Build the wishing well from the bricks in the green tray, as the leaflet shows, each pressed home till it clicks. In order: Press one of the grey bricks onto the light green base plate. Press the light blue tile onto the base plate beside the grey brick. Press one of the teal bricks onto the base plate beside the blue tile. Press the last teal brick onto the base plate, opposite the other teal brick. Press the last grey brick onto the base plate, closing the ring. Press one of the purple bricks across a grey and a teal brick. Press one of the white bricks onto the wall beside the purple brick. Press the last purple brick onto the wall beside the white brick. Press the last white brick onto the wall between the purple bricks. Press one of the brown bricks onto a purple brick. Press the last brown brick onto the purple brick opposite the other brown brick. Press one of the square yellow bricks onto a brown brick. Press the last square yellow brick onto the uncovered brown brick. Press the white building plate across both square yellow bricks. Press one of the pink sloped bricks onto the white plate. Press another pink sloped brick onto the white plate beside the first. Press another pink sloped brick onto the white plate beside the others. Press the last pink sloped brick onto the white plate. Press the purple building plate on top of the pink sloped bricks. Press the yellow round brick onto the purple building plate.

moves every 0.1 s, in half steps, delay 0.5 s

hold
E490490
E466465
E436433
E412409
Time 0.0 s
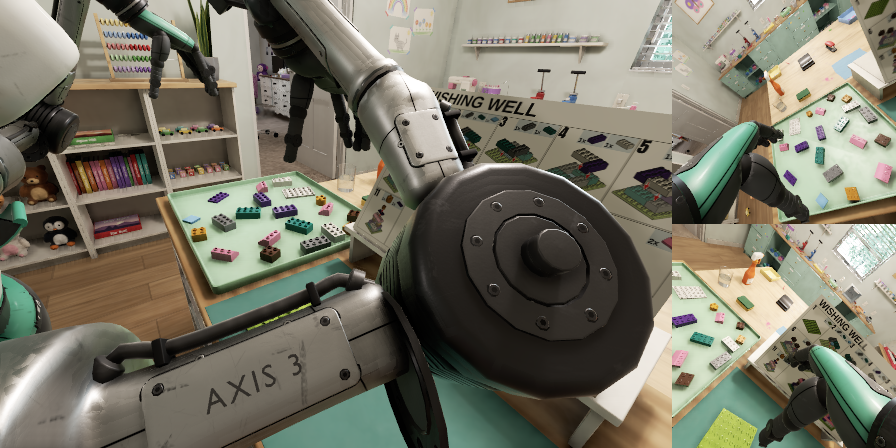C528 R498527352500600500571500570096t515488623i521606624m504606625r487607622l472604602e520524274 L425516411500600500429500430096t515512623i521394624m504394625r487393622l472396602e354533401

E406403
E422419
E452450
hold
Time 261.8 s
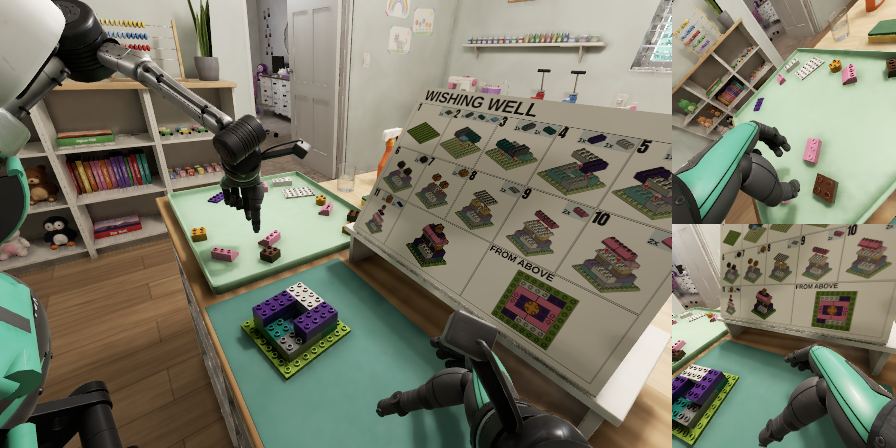C528 R529581303451572550571500570096t515488623i521606624m504606625r487607622l472604602e492532191 L460576393501600500535500406042t515482625i524424626m506425625r490460566l479461560e392498390

L498504598503498495500e481530515
L499502597503498495500e487536515
L501506596503500495500
L501504598502500493500
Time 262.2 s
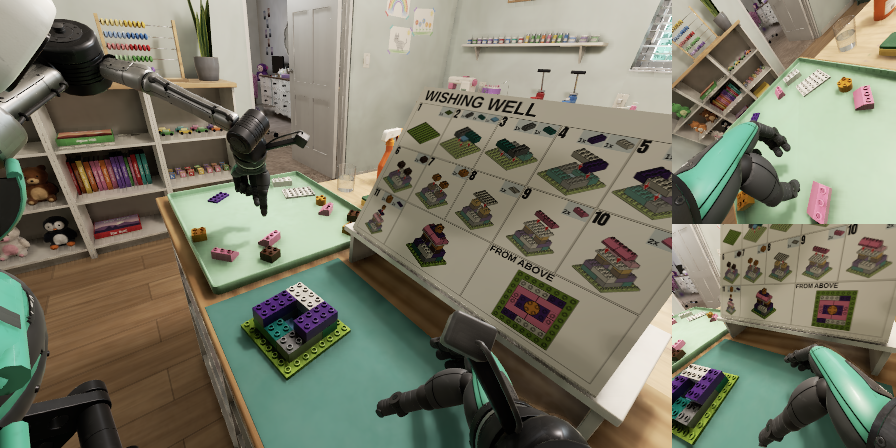C528 R529582303451572549571501570096t515488623i521606624m504606625r487607622l472604602e492531191 L459578414505600501535500406042t515482625i524424626m506425625r490460566l479461560e384505396

L501506598502500493500
L502504597503500495500
L502504597503500495500
L504504596503498495500
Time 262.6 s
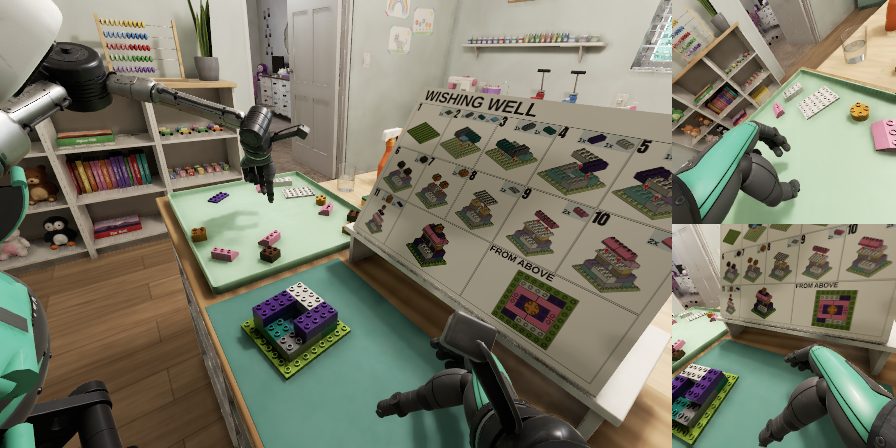C528 R529581303451572550571500570096t515488623i521606624m504606625r487607622l472604602e492531191 L459579435508600503535500406042t515482625i524424626m506425625r490460566l479461560e381513400

L504504596502498493500e534518499
L501504596502500493500
L502504597505500493500
L504506593505500493500
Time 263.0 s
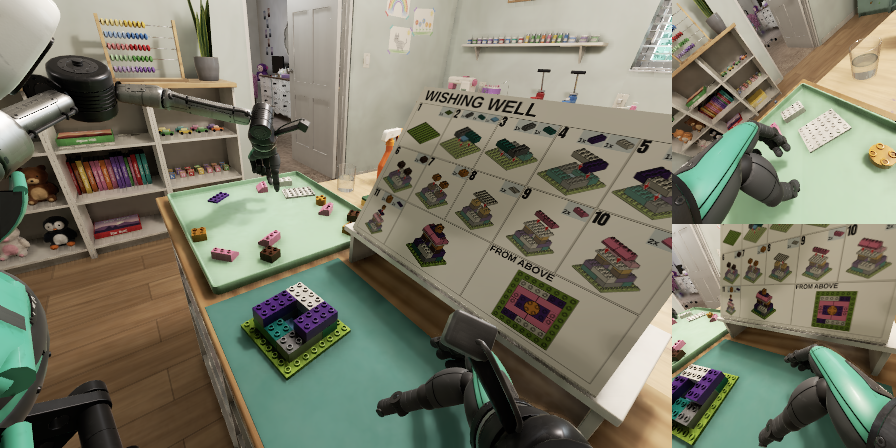C528 R529581303451572550571500570096t515488623i521606624m504606625r487607622l472604602e492531191 L459580456511599504535500406042t515482625i524424626m506425625r490460566l479461560e383517401

L504520573
L503536553
L505542532e560550476
L505540513e541538481
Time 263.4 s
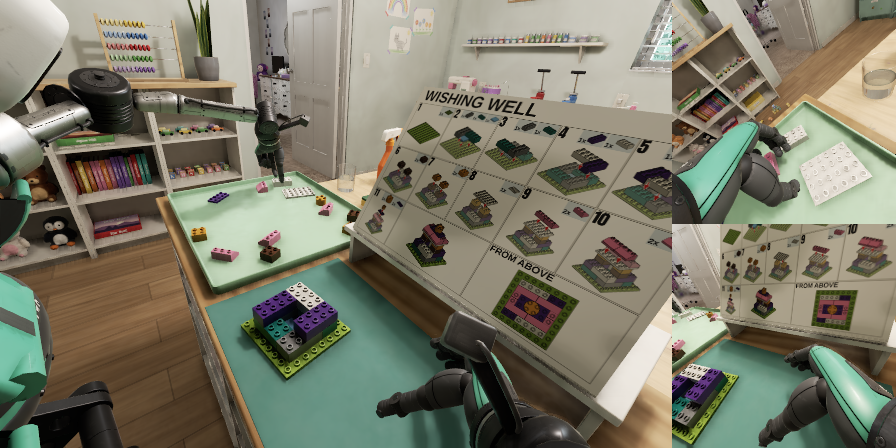C528 R529581303451572549571500570096t515488623i521606624m504606625r487607622l472604602e492532191 L459581477514599505535500406042t515482625i524424626m506425625r490460566l479461560e392523401

L504528502e521522488
L502520499e509514495
Le503506498
hold
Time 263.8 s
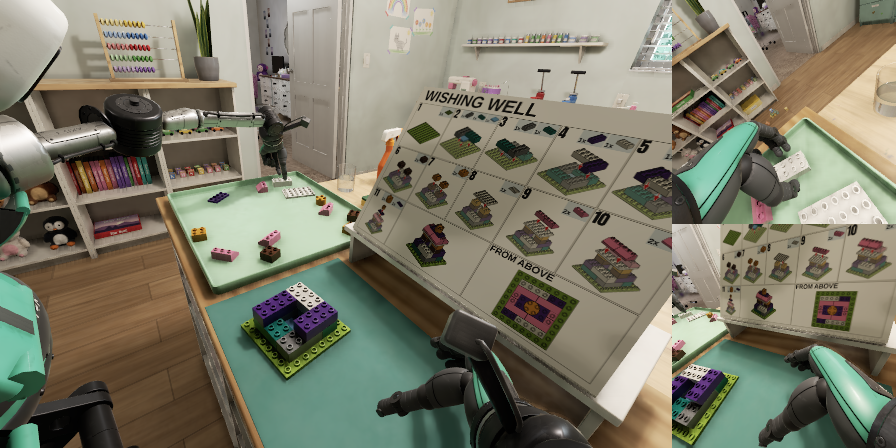C528 R529581303451572549571500570096t515488623i521606624m504606625r487607622l472604602e492532191 L459587489515599505535500406042t515482625i524424626m506425625r490460566l479461560e403532398

hold
hold
L502496499t500495500i500507500m500505500
L503494498
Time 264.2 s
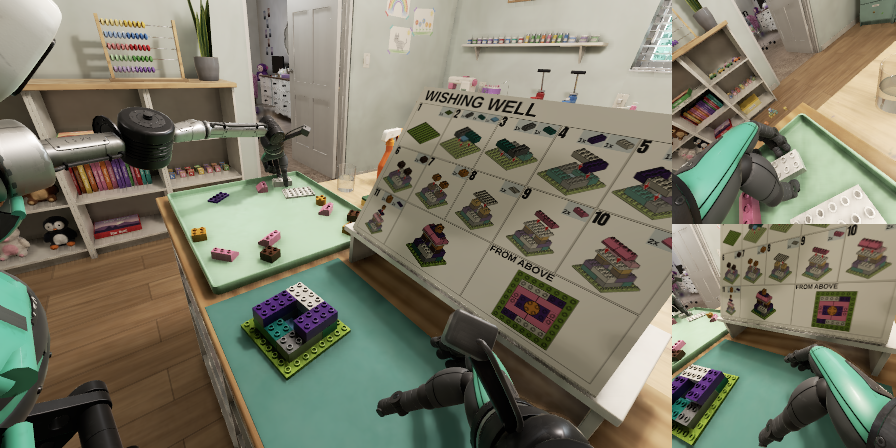C528 R529581303451572550571500570096t515488623i521606624m504606625r487607622l472604602e492531191 L459592490516599506535500406042t515482625i524424626m506425625r490460566l479461560e408537395

L502494499t500495500i500507500m500505500
Lt500495500i500507500m500505500
Lt500496500i500507500m500505500
Lt499500500i499502499m500505500
Lt500497499i499504499m500501500
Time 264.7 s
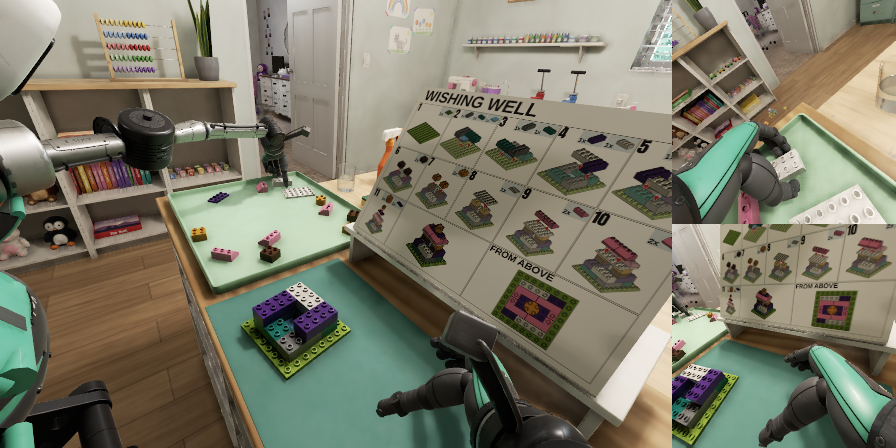C528 R529582303451572549571500570096t515488623i521606624m504606625r487607622l472604602e492531191 L460592490516598506535500406038t515480625i524428626m506427625r490460566l479461560e408537395

Lt501490498i499506498m500502499r500500498l500499499
Lt501484496i499508498m500504498r500500497l501500497
Lt502483496i499509498m500506498
Lr500500497l501499497
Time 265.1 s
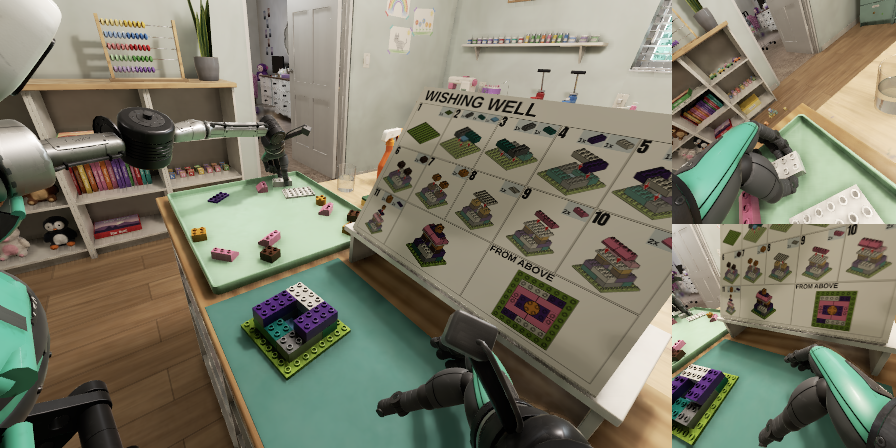C528 R529581303451572549571500570096t515488623i521606624m504606625r487607622l472604602e492531191 L460591490516598506535500406029t515477625i525434626m506432626r490460566l479461560e409537395

Lm500506498r500500497l501500497
hold
Lr500500497l500500498
hold
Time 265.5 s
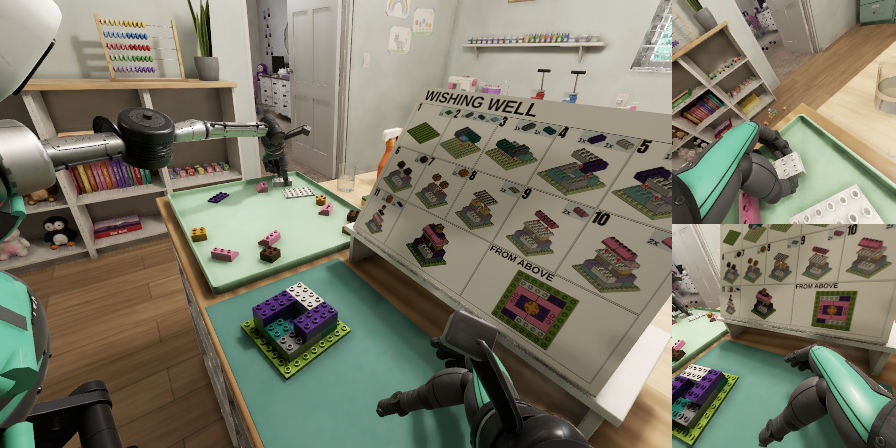C528 R529581303451572549571500570096t515488623i521606624m504606625r487607622l472604602e492531191 L460591490516598506535500406027t515476624i524435626m506433625r490460564l479461558e409537395

Lr500499497l500500498
hold
Lr500499498l500499498
L500498500t502481495i498511497m499508497r500499499
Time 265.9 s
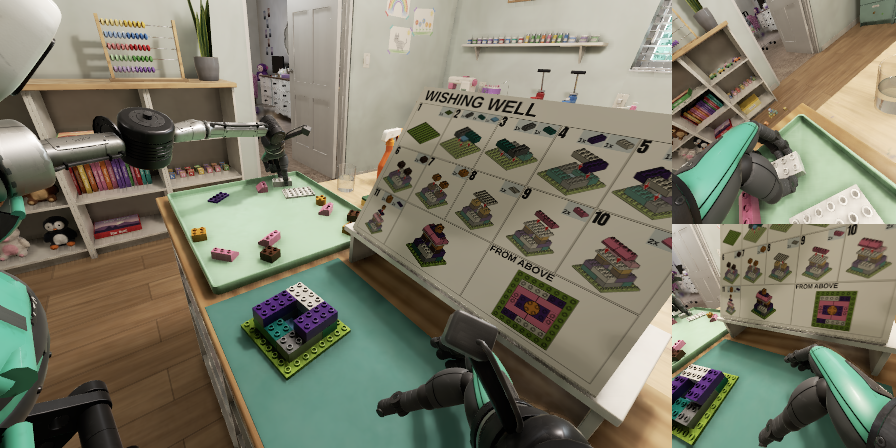C528 R529581303451572549571500570096t515488623i521606624m504606625r487607622l472604602e492531191 L460591490516598506535500406027t515476624i524435626m507433625r490460561l479461555e409537395

L500490500t504470490i497517494m499514494r500498499
L500480497t505464486i497520493m499517493l500499500
L497466490t505463485i497521492
L497456480m499516493r499499499l500499499
L492456461500502500500
L490460445500504500500e419440520
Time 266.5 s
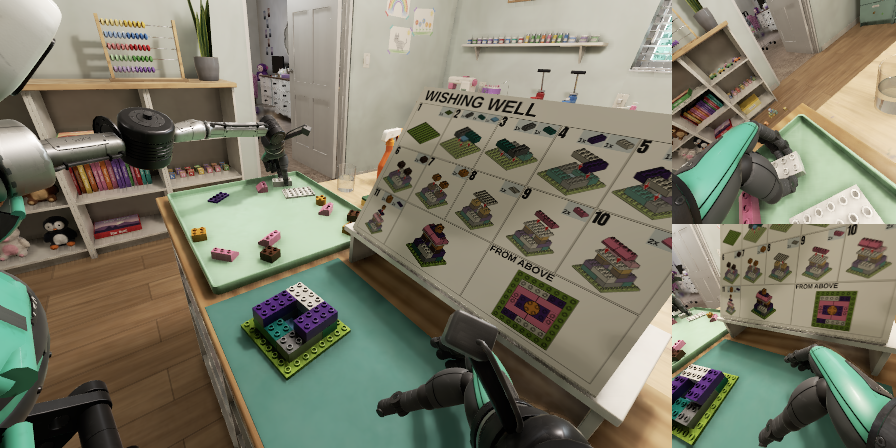C528 R529581303451572549571500570096t515488623i521606624m504606625r487607622l472604602e492531191 L460591490516598506535500406026t515476624i524435626m506433625r490459557l478460552e409537395

L487470441499512498500e420450514
L493484449497526500500e428470508
L497492457498536501500e437484506
L496498460498538501500
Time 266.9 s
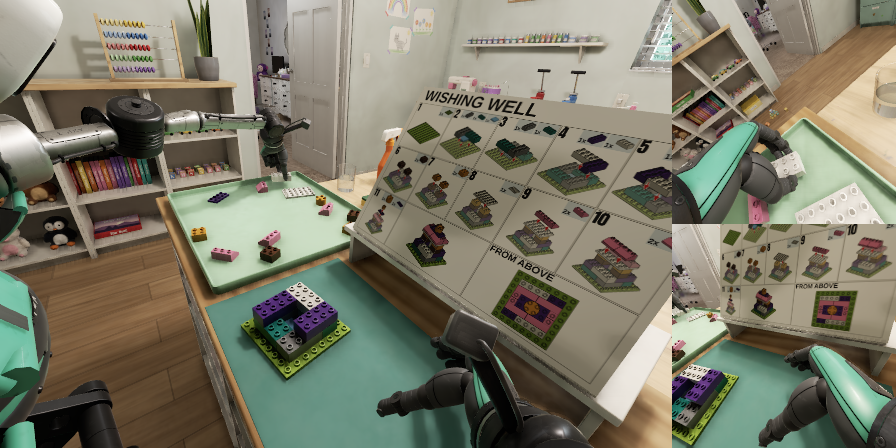C528 R529581303451572550571500570096t515488623i521606624m504606625r487607622l472604602e492531191 L460584487516598507535501406025t515475624i524435626m506434625r490457556l478459551e398528400

L498494461499538498500
L498496461497540500500
L499492463498540501500
L498494461500538500500
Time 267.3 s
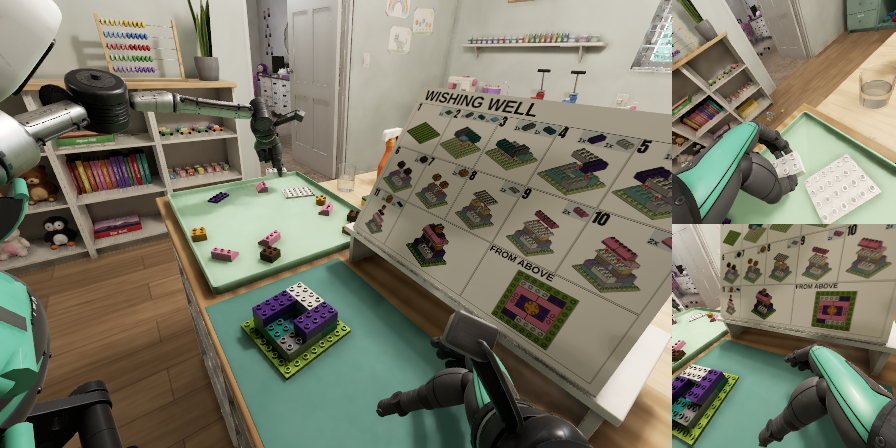C528 R529581303451571550571500570096t515488623i521606624m504606625r487607622l472604602e492531191 L458579475517598505522501402025t515475624i524435626m506434625r489457556l478458551e382521402

L498496461499538498500
L499496463499540498500e463500498
L499496463500540500500
L498496461498538501500
